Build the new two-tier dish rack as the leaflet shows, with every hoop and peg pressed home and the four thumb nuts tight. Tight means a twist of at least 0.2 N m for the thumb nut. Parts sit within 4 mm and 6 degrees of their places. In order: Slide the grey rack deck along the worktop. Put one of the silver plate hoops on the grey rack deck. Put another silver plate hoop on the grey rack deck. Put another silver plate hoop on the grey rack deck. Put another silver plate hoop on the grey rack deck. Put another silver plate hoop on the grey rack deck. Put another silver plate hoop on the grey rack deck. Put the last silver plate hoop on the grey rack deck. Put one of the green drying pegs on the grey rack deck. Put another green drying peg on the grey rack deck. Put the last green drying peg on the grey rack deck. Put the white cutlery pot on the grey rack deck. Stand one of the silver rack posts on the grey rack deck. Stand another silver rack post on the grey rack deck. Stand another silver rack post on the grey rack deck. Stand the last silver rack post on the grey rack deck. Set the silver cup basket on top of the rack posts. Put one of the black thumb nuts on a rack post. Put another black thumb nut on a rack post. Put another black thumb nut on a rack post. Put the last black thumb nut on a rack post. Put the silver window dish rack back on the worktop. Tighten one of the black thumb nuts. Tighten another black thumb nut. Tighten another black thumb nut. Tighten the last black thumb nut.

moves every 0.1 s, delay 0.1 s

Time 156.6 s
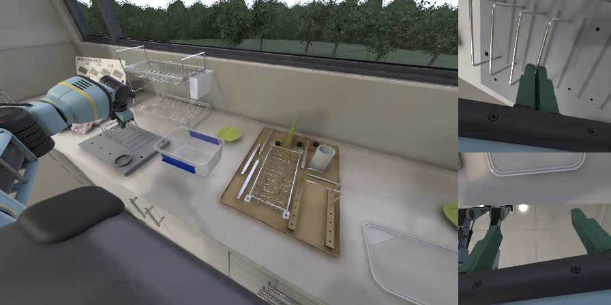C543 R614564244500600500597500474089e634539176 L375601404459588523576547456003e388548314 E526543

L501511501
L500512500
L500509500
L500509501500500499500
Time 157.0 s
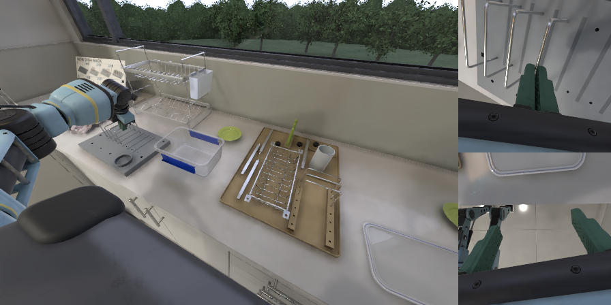C543 R614564244500600500597500474089e634539176 L375604404458588524576548456003e388549314 E526543

hold
hold
hold
L500503501
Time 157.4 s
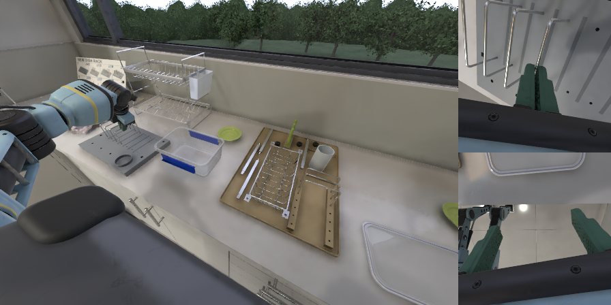C543 R614564244500600500597500474089e633539177 L374604404458588524576548456003e388549315 E526543

L500499501
L500498501
hold
hold
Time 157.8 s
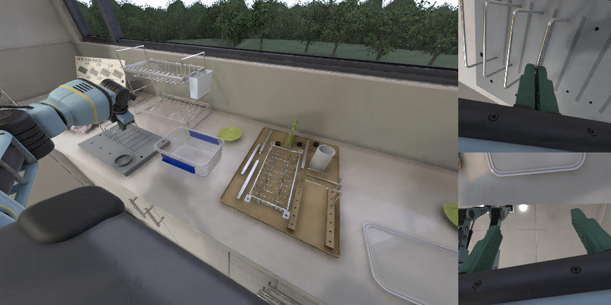C543 R614564244500600500597500474089e634539176 L375604403459588523576547456003e388549314 E526543

L501499501500500500517
L501500501
hold
hold
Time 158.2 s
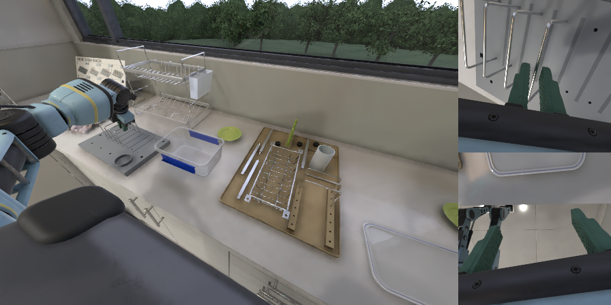C543 R614564244500600500597500474089e634539176 L375604404460588523577547456019e388549314 E526543

hold
hold
hold
hold
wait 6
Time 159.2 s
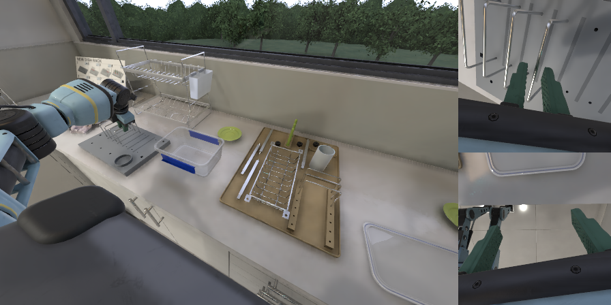C543 R614564244500600500597500474089e634539176 L375604404459588523577547456020e388549314 E526543

L505486497
L513473493500502500500
L532477487499506499500e489490490
L549488480497510499500e490493491
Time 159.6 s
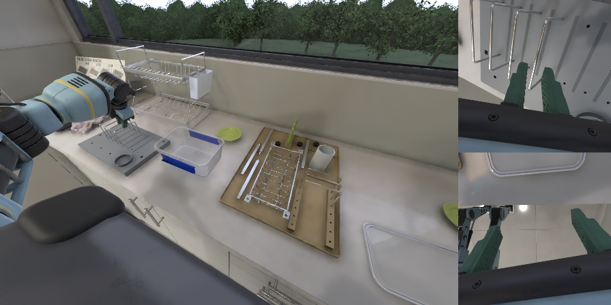C543 R614564244500600500597500474089e634539176 L379596401460588524576547454020e386547313 E526543

L557495476496513498500e492497493
L559499474496513498500e496499497
L561500474496513498500e500499500
L563500474497514498500e505499505
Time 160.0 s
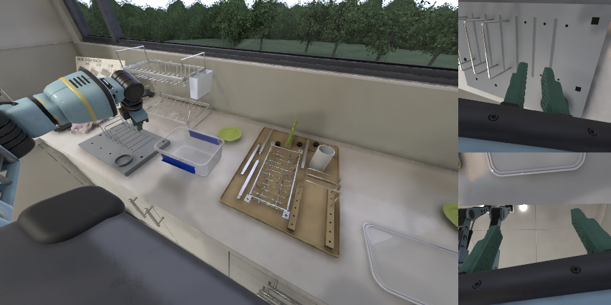C543 R614564244500600500597500474089e634539176 L404594391467590527566543438020e383545310 E526543

L563500474498514498500
L562502474498514499500
L561502475499513499500
L561501476499513499500
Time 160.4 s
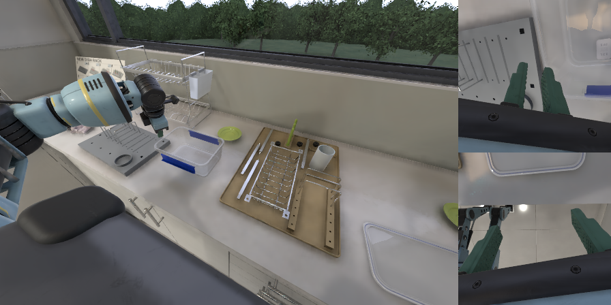C543 R614563244500600500597500474089e634539176 L431594379474592531552540425020e385545312 E526543

L561502475499514499500e520498515
L561503475500514499500e525497517
L561502475501514499500
L561501474500514500500
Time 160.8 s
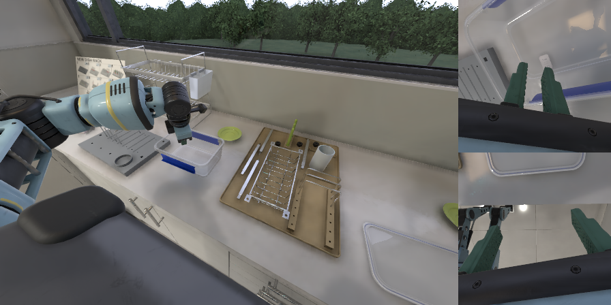C543 R614564244500600500597500474089e634539176 L458595368482592536536540416020e395544319 E526543

L561500474500513500500
L562500474500513499500e541498517
L562499474500514499500e545497515
L562497474500514500500e548498513
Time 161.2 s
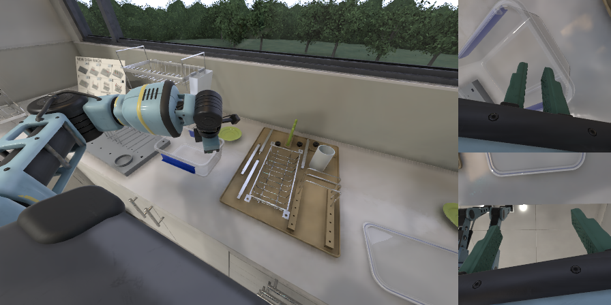C543 R614564245500600500597500474089e634539176 L489595355492591540515540410020e417545329 E526543

L561500474500514500500e550500510
L560500475501514499500e549500507
L558500474501514499500e550500503
L558500473500513499500e550500500
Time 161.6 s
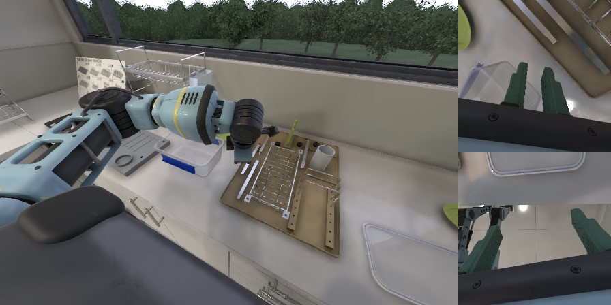C543 R614564244500600500597500474089e634538176 L513595345499591541498541409020e434544332 E526543

L559499473500513499500e550499496
L559502473500514500500e550501493
L561499473501514499500e553500488
L562500473501514499500e551501485
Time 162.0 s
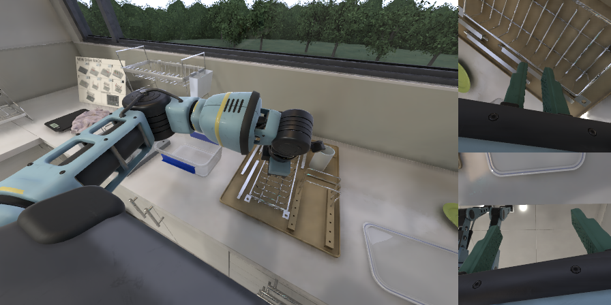C543 R614564244500600500597500474089e634539176 L539595333508591540479541411020e457544330 E526543

L560499474501514499500e550499481
L555500475500513499500e546500479
L545499480500510499500
L533500485500507499500
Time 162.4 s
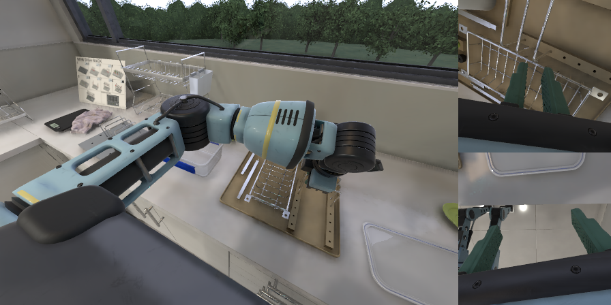C543 R614564244500600500597500474089e634539176 L565595321517591538462542417020e479544322 E526543

L517500493501504499500
L505500498
hold
hold
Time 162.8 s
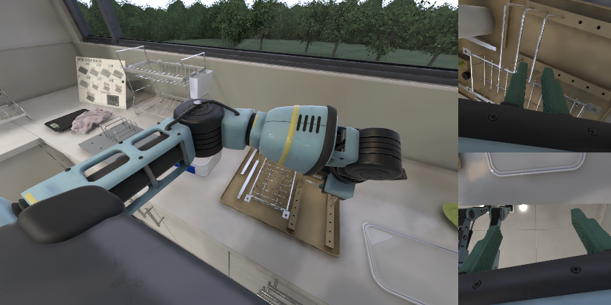C543 R614564244500600500597500474089e634539176 L571595318519590538459543420020e486545318 E526543

L501508504499500500500
L503516507
L504518507
L504516506
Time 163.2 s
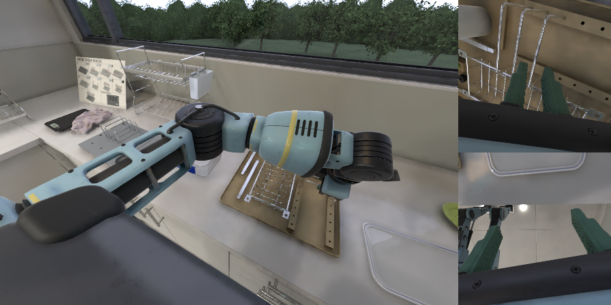C543 R614564244500600500597500474089e634539176 L572599320519591537459542419020e486547317 E526543

L504514506
L504511505
L502506503
L500502501
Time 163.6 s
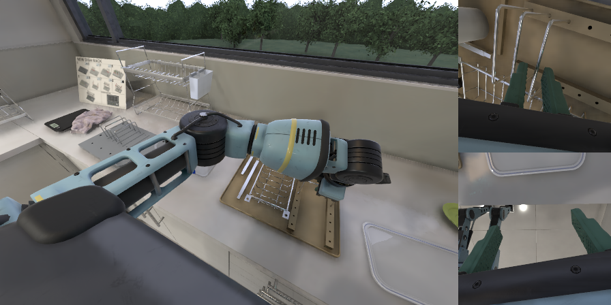C543 R614564244500600500597500474089e634539176 L574605322519591537459542419020e488551317 E526543

hold
L500500500500501500480
hold
hold
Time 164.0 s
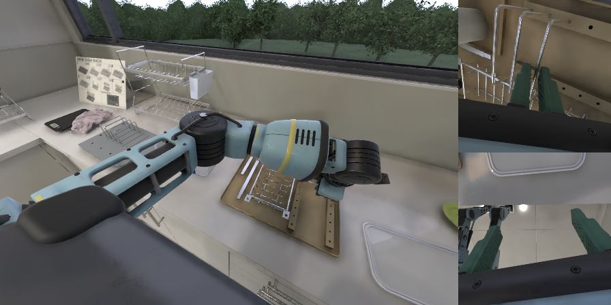C543 R614564244500600500597500474089e634539176 L574605323519591537458542420005e487551317 E526543

hold
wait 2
L500492500
L501483500
L501476500
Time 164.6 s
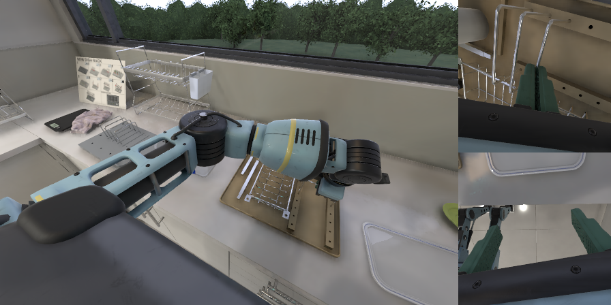C543 R614564244500600500597500474089e634539176 L574604323519591537458542420003e487550317 E526543

L501473500e501483500
L501474500e500483500
L499480500e499488500
L499488500
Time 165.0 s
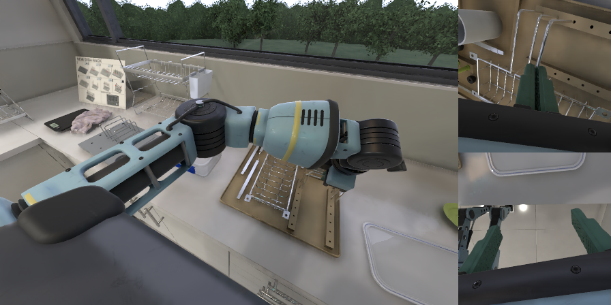C543 R614564244500600500597500474089e634539176 L574592323519591537458542420003e488544317 E526543

hold
hold
hold
L486498506499496500500
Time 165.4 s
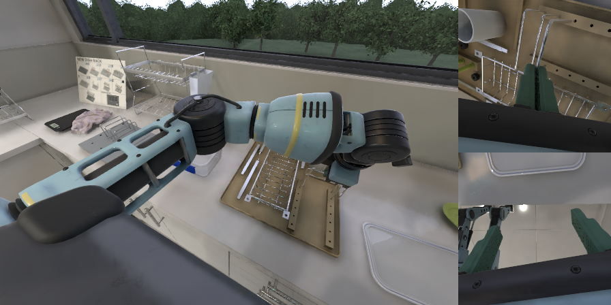C543 R614564244500600500597500474089e634539176 L574590323519591537458542420003e487542317 E526543

L469495512499493500500
L455493519499490500500
L446493522498487501500e457495521
L442492522498486501500e452495520
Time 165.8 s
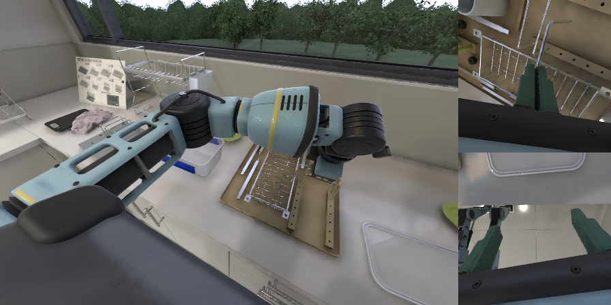C543 R614564244500600500597500474089e634539176 L562588327516591538466541416003e478542323 E526543

L441491522498486501500e451495517
L440491523498486501500e451496513
L440490523498486501500e452495509
L440491524498486501500
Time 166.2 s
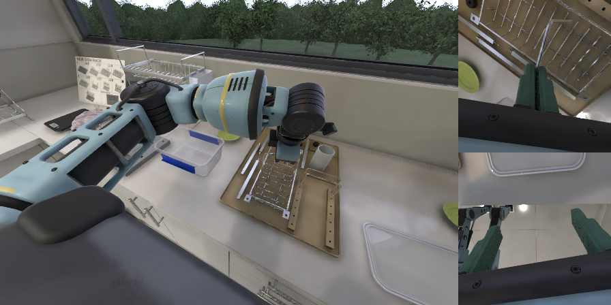C543 R614564244500600500597500474089e634539176 L536584337508592538484539409003e456540330 E526543

L440491525497486501500
L440490525498486501500
L440491524498486502500
L441491524498486502500e453495493
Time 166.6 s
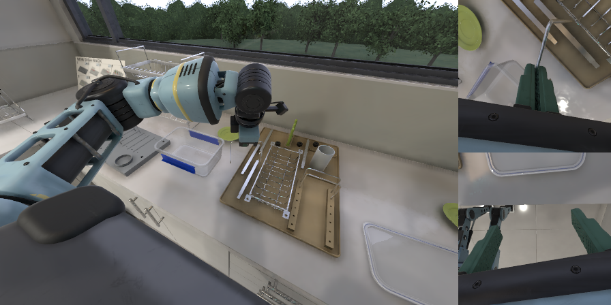C543 R614564244500600500597500474089e634539176 L510580348499593536504536407003e434539332 E526543

L441492523499486501500
L441495524500486501500
L441498524500486501500
L440498525501486502500
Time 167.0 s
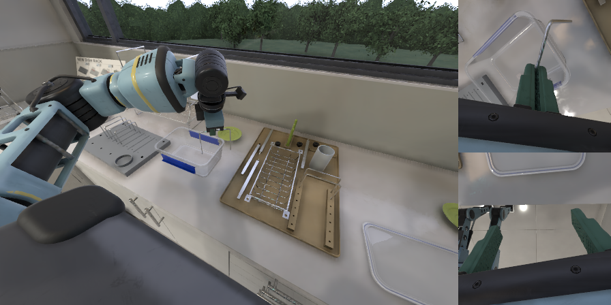C543 R614564245500600500597500474089e634539176 L483577359490594533523534409003e414539328 E526543

L439497525501486502500e465499484
L440498524501486502500
L440498524502486502500
L440499524502486502500
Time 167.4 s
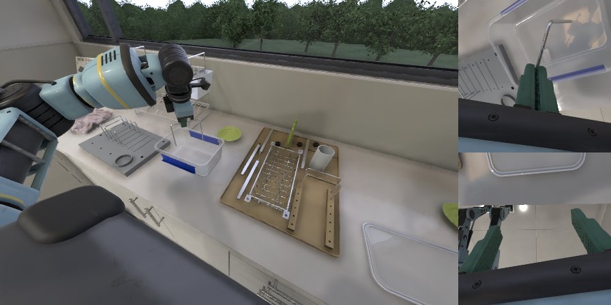C543 R614564244500600500597500474089e634539176 L456576370481593531541536416003e398539321 E526543

L441500523502487501500
L444500521502487501500
L447500519502488502500
L448505519503488502500e488500491
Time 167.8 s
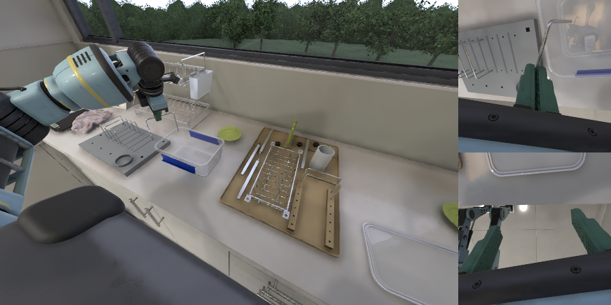C543 R614564244500600500597500474089e634539176 L427576381473592528559539429003e387542313 E526543

L447512521503488502500e490501492
L447519521504488502500e491505492
L448525521504488502500
L449528522504488502500
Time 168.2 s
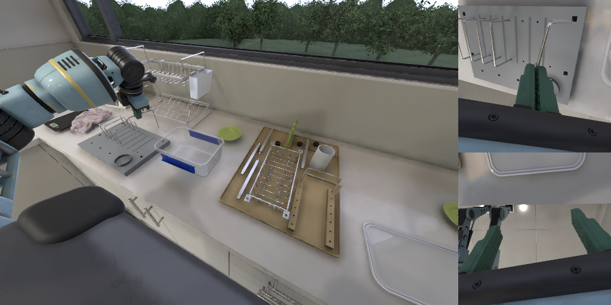C543 R614563244500600500597500474089e634539176 L406580389466590526568543441003e383542310 E526543

L453528521503490502500
L465525516503493502500
L478522510502495501500
L490513505
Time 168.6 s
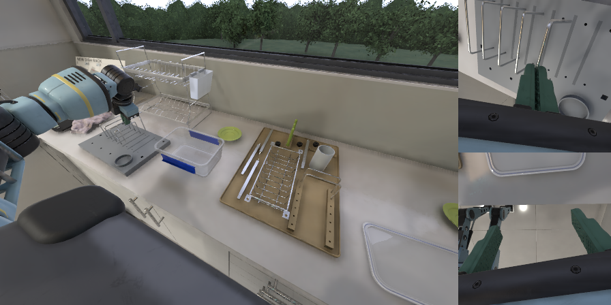C543 R614564244500600500597500474089e634539176 L386593397459588524575547454003e384546311 E526543

hold
hold
L501500499
hold
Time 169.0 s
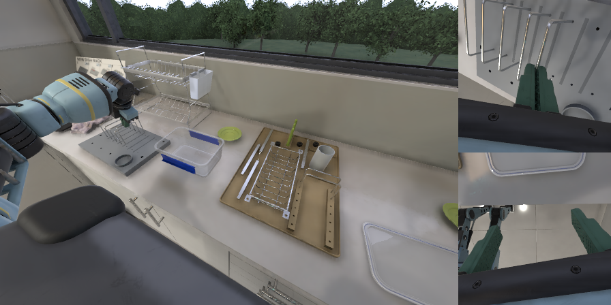C543 R614564244500600500597500474089e634539176 L384596399459588524576548456003e384547311 E526543

L500503500
L499509501500499500500
L499513501
L499512500
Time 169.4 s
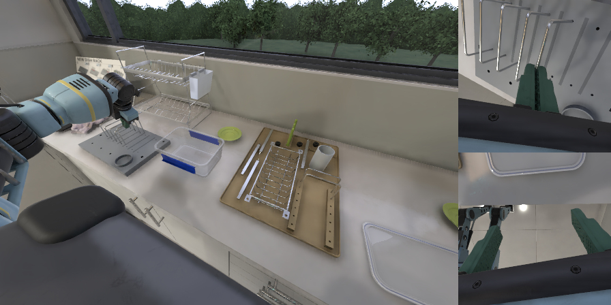C543 R614564244500600500597500474089e634539176 L383598399459588524576548456003e385547312 E526543

L499509500
hold
L500501500
hold
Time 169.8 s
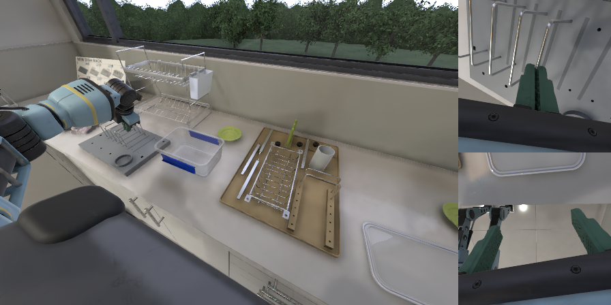C543 R614564244500600500597500474089e634539176 L383602399459588524576548457003e385548312 E526543

hold
L500505500
L500510500
L500511501
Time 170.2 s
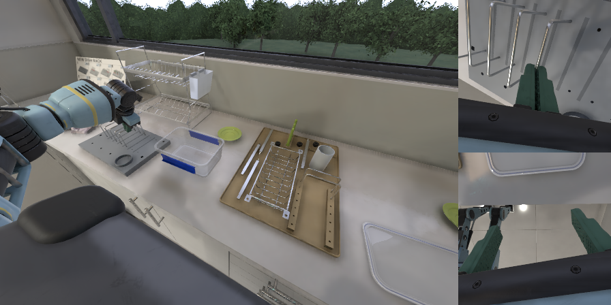C543 R614564244500600500597500474089e634539176 L383603399459588524576548457003e385549312 E526543

L500510501
hold
hold
hold
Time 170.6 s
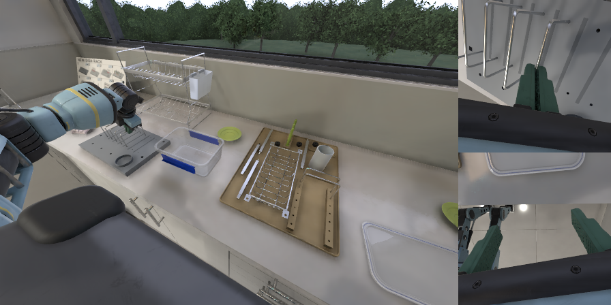C543 R614564245500600500597500474089e633539177 L383605399458587524576549457003e385549313 E526543

hold
L498504501
L498499500
L498498500
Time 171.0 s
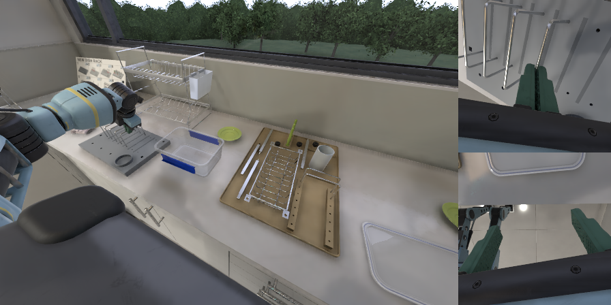C543 R614564244500600500597500474089e634539176 L383604399458588524576548457003e385549312 E526543

hold
hold
hold
L499499501500500500517
